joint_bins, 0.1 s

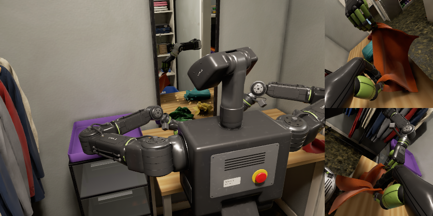R joints 104 73 -94 129 117 -57 -28, 336 -165 1025, 2 7 -100, 17 98 7, 5, tips 16 39 123, 21 58 125, 4 60 126, -13 52 122, -27 54 109. L joints 79 43 -82 110 102 -52 -28, 410 27 951, 1 -14 -99, -3 99 -14, 1, tips 17 -45 121, 19 -61 125, 4 -61 126, -13 -54 122, -28 -56 109. Torso joints 404. Base. Camera -564 313 1580, 90 -18 -40, -22 -97 -6

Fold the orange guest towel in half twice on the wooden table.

128 128 128 128 128 128 128 0 128 128 128 128 128 128 128 128 128 128 128 128 128 128 128 128 128 128 128 128 128 128 0 128 128 128 128 128 128 128 128 128 128 128 128 128 128 128 128 128 128 128
